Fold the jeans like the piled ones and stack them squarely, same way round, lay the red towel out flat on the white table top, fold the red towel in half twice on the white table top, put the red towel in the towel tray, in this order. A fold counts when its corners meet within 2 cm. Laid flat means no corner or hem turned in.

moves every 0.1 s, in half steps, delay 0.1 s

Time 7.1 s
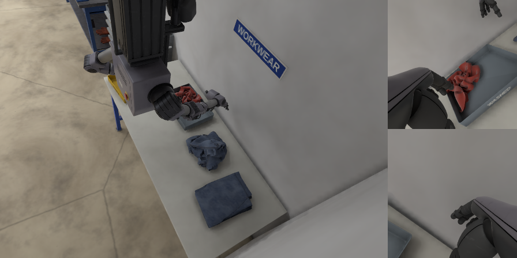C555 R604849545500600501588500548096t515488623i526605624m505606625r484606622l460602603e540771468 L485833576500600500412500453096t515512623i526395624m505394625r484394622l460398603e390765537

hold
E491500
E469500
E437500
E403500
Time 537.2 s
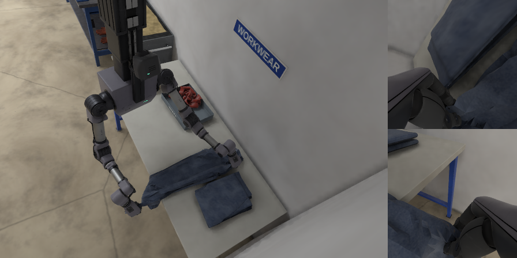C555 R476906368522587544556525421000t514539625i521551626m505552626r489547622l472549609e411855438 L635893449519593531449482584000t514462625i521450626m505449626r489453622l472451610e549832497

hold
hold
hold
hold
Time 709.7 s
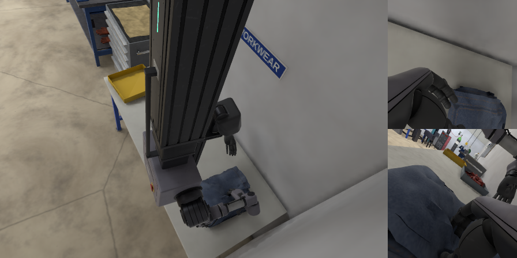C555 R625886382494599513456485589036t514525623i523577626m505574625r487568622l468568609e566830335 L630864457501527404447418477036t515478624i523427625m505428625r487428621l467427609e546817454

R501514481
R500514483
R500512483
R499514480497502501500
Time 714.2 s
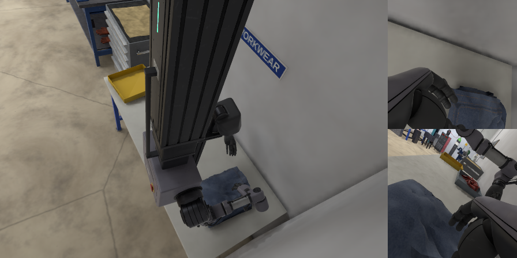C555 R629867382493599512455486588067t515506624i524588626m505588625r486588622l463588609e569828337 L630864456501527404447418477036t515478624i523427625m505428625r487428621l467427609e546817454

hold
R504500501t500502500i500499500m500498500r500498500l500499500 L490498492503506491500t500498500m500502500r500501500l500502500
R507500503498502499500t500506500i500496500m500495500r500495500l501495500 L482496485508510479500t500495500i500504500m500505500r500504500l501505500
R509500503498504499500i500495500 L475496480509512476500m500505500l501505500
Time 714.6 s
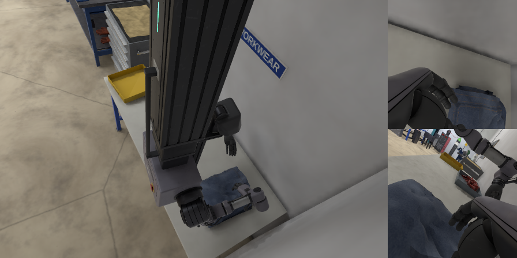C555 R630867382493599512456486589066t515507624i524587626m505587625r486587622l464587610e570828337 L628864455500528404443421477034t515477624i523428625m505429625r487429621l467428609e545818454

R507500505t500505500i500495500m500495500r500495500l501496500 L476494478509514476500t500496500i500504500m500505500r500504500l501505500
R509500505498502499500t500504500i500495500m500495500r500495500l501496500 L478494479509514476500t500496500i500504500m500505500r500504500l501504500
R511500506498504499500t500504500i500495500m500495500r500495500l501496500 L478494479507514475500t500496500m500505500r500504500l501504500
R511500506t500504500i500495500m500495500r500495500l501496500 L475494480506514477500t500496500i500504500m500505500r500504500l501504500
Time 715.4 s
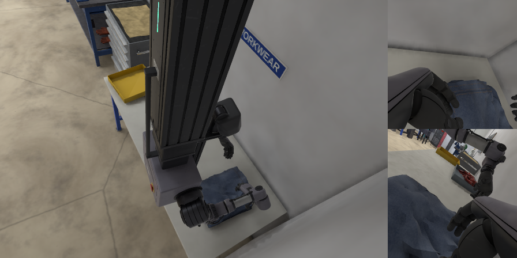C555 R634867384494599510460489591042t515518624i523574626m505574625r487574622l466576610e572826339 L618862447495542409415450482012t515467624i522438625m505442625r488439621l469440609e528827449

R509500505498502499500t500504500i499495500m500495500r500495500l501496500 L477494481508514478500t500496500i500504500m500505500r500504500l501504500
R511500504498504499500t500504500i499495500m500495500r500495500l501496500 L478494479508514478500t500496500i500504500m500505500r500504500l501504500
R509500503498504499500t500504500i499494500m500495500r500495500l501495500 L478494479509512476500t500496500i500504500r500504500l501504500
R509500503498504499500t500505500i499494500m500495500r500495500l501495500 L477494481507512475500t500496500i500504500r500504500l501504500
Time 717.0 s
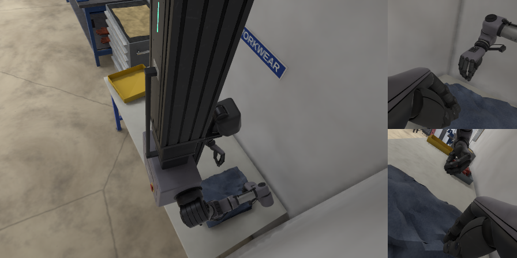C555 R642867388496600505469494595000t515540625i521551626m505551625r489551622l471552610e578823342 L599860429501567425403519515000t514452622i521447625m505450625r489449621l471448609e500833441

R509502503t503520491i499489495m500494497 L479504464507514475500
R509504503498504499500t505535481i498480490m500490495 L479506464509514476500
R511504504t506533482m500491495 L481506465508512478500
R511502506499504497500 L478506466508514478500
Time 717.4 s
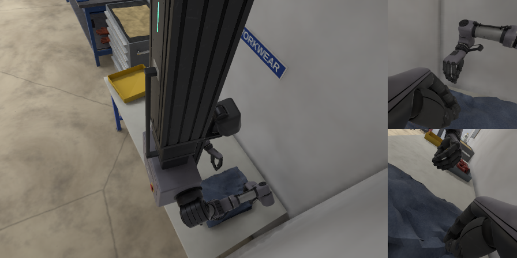C555 R644868388497600504472495596000t514545623i521551625m505550625r489551622l471552610e579822343 L595861422506570429410535526000t514452622i521447625m505450625r489449621l471448609e496834435

R511502506t506529483 L478506466509514476500
R509504505498504499500t505526486i499482491m500492495 L478506466509514476500
R509504503t506529483i498480490m500490495 L479506464509514476500
R511502504498504499500t506526485i499482491m500491495 L481506465509514476500
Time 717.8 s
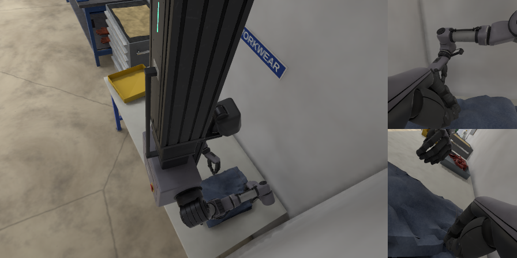C555 R647869389498600503474496597000t513546622i521551625m505550625r489551622l471552610e580821344 L590862415512573433420548537000t514452622i521447625m505450625r489449621l471448609e492834430

R511502504t506527485 L481506465509512476500
R511502506498504499500t506529483i498480490m500490494 L479506464506512477500
R511504504498504499500 L478506466506514477500
R511504506498504499500m500490495 L478506466509514476500
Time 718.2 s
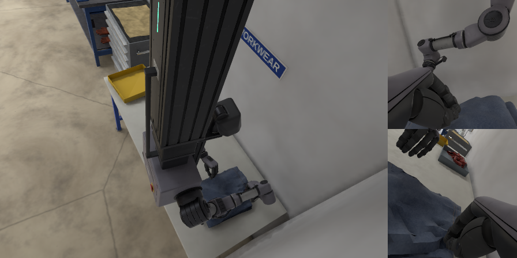C555 R649869390498600502476497597000t514547622i521551625m505550625r489551622l471552610e582820345 L586864407520574436434558547000t514452622i521447625m505450625r489449621l471448609e488834424

R511504504 L478506466509514476500
R509502503498504499500 L479506464509514476500
R511502504 L479506464508514478500
R511502506499504497500 L481506465508514478500
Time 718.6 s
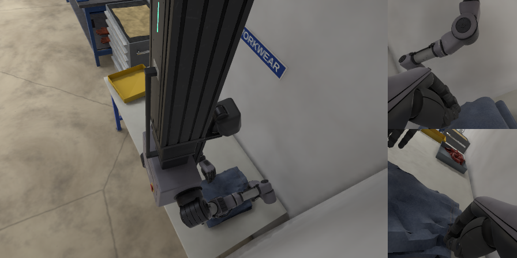C555 R651870391498600501479499598000t513547622i521551625m505551625r489551622l471552610e584818346 L582865400527574439450565557000t514452622i521447625m505450625r489449621l471448609e486833418

R509504503 L480508467508512478500
R506510502498502499500 L485514477506508483500
R504518501 L490524488503506491500
R504524501 L496530494501504496500
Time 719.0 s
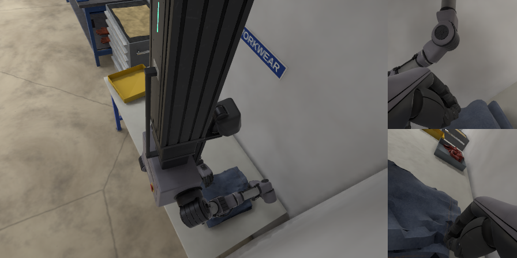C555 R653872392499600500481500598000t513547622i521551625m505551625r489551622l471552610e585817346 L578868394533573440464568564000t514452622i521447625m505450625r489449621l471448609e484832412

R500524500 L499530497
R500516500 L500520500
L499508502
R500500500
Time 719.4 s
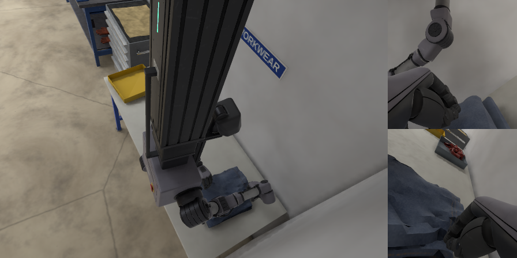C555 R653876392499600500481500598000t513547622i521551625m505551625r489551622l471552610e586817346 L578873394533573440466568565000t514452622i521447625m505450625r489449621l471448609e485832412

hold
hold
hold
hold
hold
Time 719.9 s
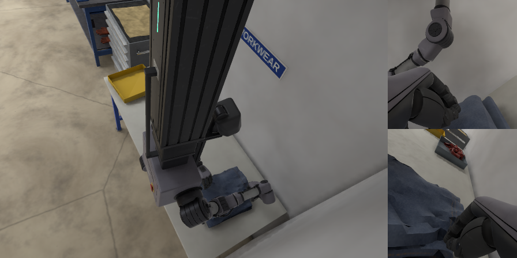C555 R653876392499600500481500598000t513547622i521551625m505551625r489551622l471552610e585817346 L578873394533573440466568565000t514452622i521447625m505450625r489449621l471448609e485832412

R499508502 L500508500
R499516504 L500516500
R496520505 L500520500
R496520505 L502518501
R496520505 L502518501
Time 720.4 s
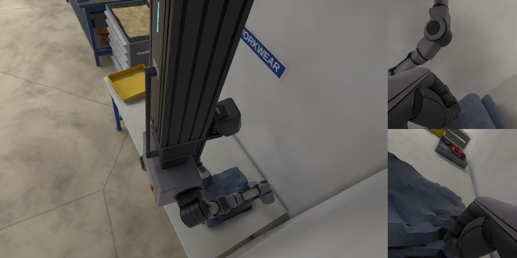C555 R653878392499600500481500598000t513547622i521551625m505551625r489551622l471552610e586817347 L578875394533573440466568565000t514452622i521447625m505450625r489449621l471448609e486833413

R497518503 L500520500
R497512501i498476489r500496500l501496500
hold
L500500500
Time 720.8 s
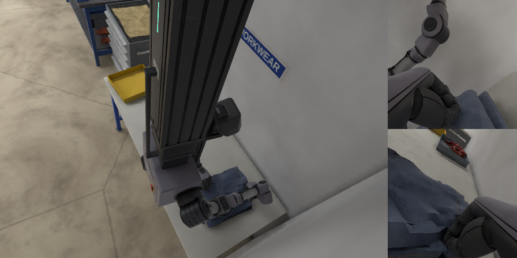C555 R652882393499600500481500598000t513547622i521551626m505551625r489550622l471551610e586816347 L578879394533573440466568565000t514452622i521447625m505450625r489449621l471448609e487833414

hold
Rm500489494
R500504500
R500508500
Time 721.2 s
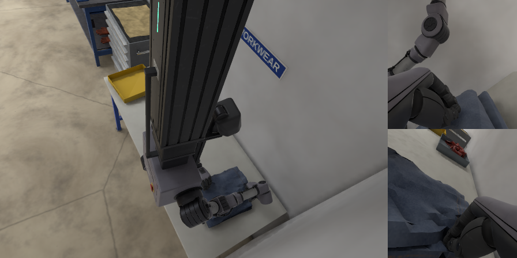C555 R652882393499600500481500598000t513546622i521549625m505551625r489547622l472548610e586816347 L578879394533573440466568565000t514452622i521447625m505450625r489449621l471448609e487833414

R500512500
R500512500
R502512501
R500512500
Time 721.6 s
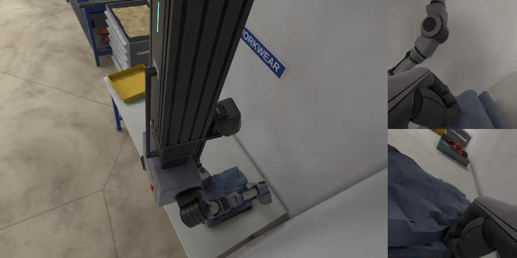C555 R652884393499600500481500598000t513546622i521549625m505551625r489547622l472548610e586816347 L578879394533573440466568565000t514452622i521447625m505450625r489449621l471448609e487833414

R500512500
R500512500
R500512500
R500514500
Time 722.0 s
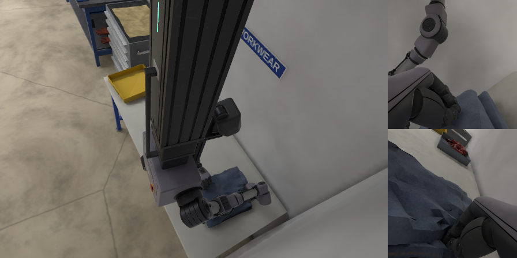C555 R652886393499600500481500598000t513546622i521549625m505550625r489547622l472548610e587815347 L578879394533573440466568565000t514452622i521447625m505450625r489449621l471448609e487833413

R500500500
hold
hold
hold
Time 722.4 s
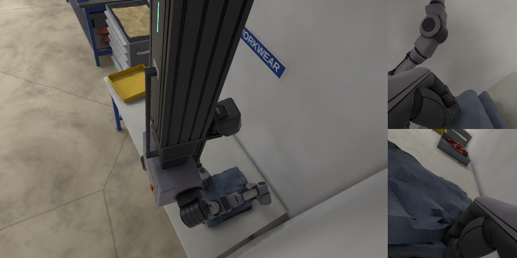C555 R652886393499600500481500598000t513546622i521549625m505550625r489547622l472548610e587815347 L578879394533573440466568565000t514452622i521447625m505450625r489449621l471448609e487833414

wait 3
R498502499 L500504500
L500508500
L500510500
L500512500
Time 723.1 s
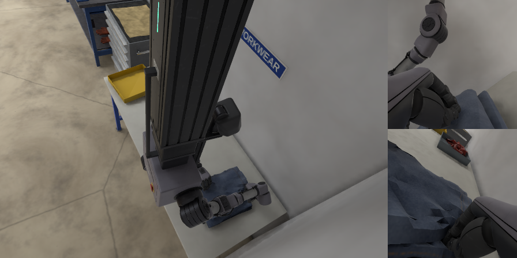C555 R652886393499600500481500598000t513546622i521549625m505550625r489547622l472548610e587815347 L578880394533573440466568565000t514452622i521447625m505450625r489449621l471448609e487833414

L500512500
L500512500
L500512500m500512494r500504500l501504500
L498512499
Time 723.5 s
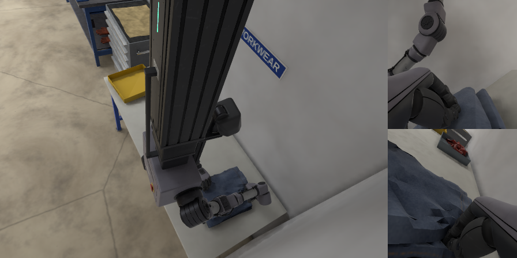C555 R652886393499600500481500598000t513546622i521549625m505550625r489547622l472548610e587815347 L578882394533573440466568565000t514452622i521447625m505450625r489449621l471448609e488833414

L498512499
L500512500
L500512500
L500512500
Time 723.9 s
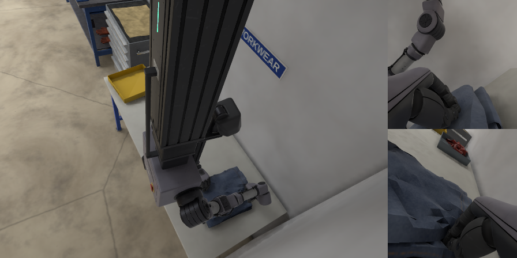C555 R652886393499600500481500598000t513546622i521549625m505550625r489547622l472548610e587815347 L578885394533573440466568565000t514452622i521447625m505450626r489453621l472452609e489833415

L498512499
L498512499
L497512501
L499514502
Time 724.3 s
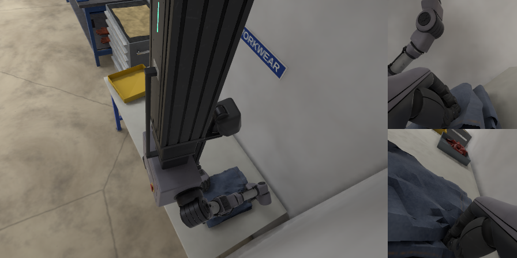C555 R652886393499600500481500598000t513546622i521549625m505550625r489547622l472548610e587815347 L578887394533573440466568564000t514452622i521446625m505450626r489452622l472452609e490833415

R500500500 L500500500500500500500
hold
hold
hold
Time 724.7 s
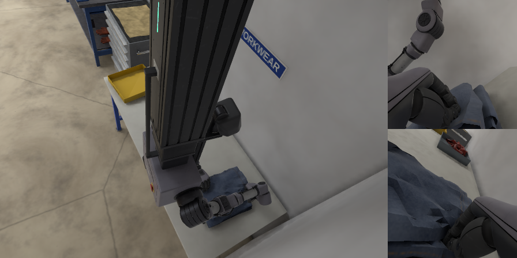C555 R652886393499600500481500598000t513546622i521549625m505550625r489547622l472548610e587815347 L578887394533573440466569564000t514451622i521446625m505450626r489452622l472452609e489833415

L498502499
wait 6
R498506499 L500504500
R498510499 L498508499
R500512500 L498508499
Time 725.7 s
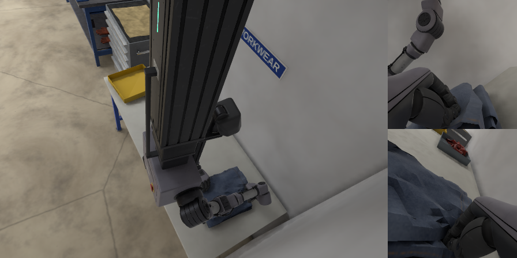C555 R652886393499600500481500598000t513546622i521549625m505550625r489547622l472548610e587815347 L578887394533573440466569564000t514451622i521446625m505450626r489452622l472452609e490833415

R499512497 L498510499501500503500
R500514496 L499510497
R498514493 L500510496
R500514487 L500510494
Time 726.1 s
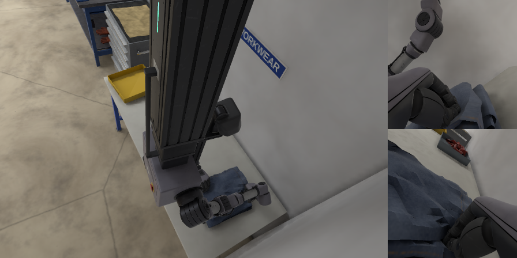C555 R653887393499600500481499598000t513546622i521548625m505550625r489547622l472548610e588815347 L578887394533573440466569564000t514451622i521446625m505450626r489452622l472452609e490833415

R501514485 L501510492
R503514482 L502510490
R501514479 L500510487
R502514477 L501510485
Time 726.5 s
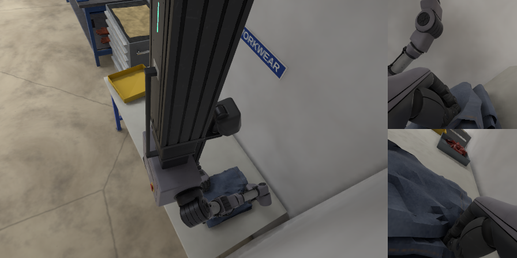C555 R653887392499600501481499598000t513546622i521549625m505550625r489547622l472548610e588815346 L579887394533573440466568565000t514451622i521446625m505450625r489452621l472452609e490833415

R500514477 L502510484
R500514477 L502510484
R500512477 L503510482
R499512478 L503510482
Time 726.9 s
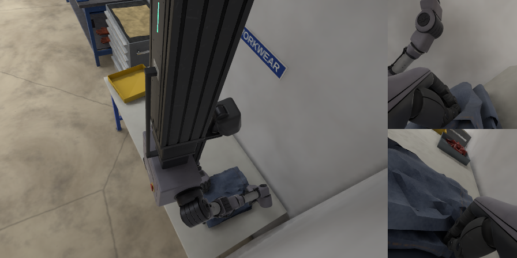C555 R654887390499600501481499598000t512546622i521549625m505551625r489547622l472548610e589815345 L579887392534573440466568565000t514451622i521446625m505450625r489453621l472452609e490833413

R499510478 L503510482
R499508478 L501510481
R500508477 L501512481
R502508477 L501512481
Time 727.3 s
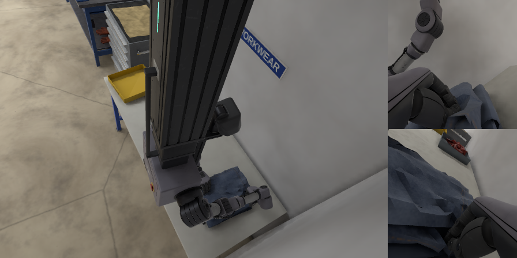C555 R654888388499600501481499598000t512546622i521549625m505551625r489547622l472548610e589816343 L580887391534573441466568565000t514451622i521446625m505451625r489454621l472452609e491833412

R502508477 L501512481
L501512481
hold
hold
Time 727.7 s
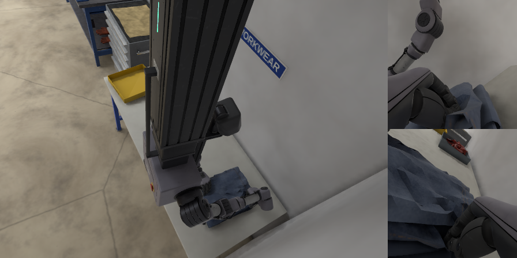C555 R655888386499600501481499598000t513547622i521549625m505551625r489547622l472548610e589816342 L580887390534573441466568565000t514451622i521446625m505451625r489454620l472452609e491833411

R499506487
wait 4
R499506485 L500512483
R501506481 L501510481
R501508479 L501510479
R501508479 L501510479
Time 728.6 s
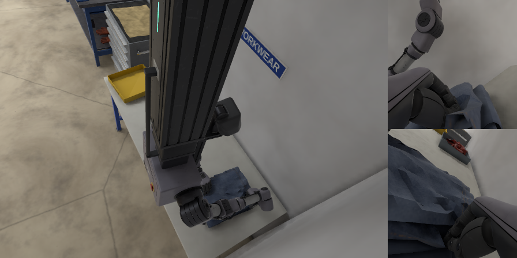C555 R655888385499600501481499598000t513547622i521549625m505551625r489547622l472548610e589816342 L581887389534573441466568565000t514451622i521446625m505451625r489454620l472452609e492833410

R501508479 L501510479
R499508478 L501510479
R500508477 L501510479
R500508477 L501508479
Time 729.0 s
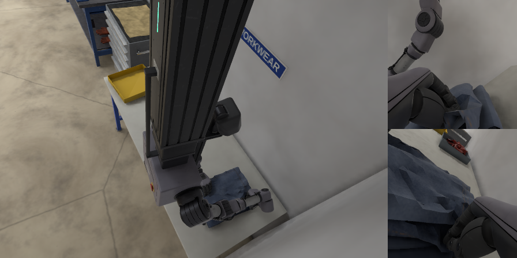C555 R655888384499600501481499598000t513547622i521550625m505551625r489547622l472548610e590816341 L581887388534573441466568565000t514451622i521446625m505451625r489455620l472452609e492833409

R502508477 L501508479
R502508477 L501508479
R502508477 L501508481
R500508477 L501508481
